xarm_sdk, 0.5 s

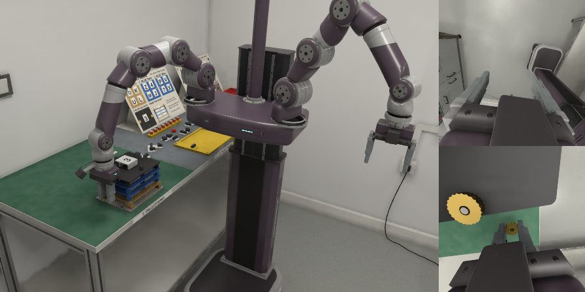R 476 -302 79, 1 0 -100, -2 100 0, 27. L 174 529 323, 0 0 -100, 0 -100 0, 94. Base. Camera 1266 546 817, -80 -42 -43, -48 88 4
right.set_servo_cartesian([476.0, -302.2, 79.4, -179.8, 0.3, -178.9])
right.set_gripper_position(243)
left.set_servo_cartesian([174.1, 528.6, 323.5, 179.9, 0.1, 0.0])
left.set_gripper_position(850)
base.move(0.0, 0.0, 0.0)

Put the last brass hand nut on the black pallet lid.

right.set_servo_cartesian([475.8, -301.9, 134.7, -179.8, 0.3, -165.3])
right.set_gripper_position(0)
left.set_servo_cartesian([174.1, 528.6, 323.5, 179.9, 0.0, 0.0])
base.move(0.2, 0.0, 0.0)
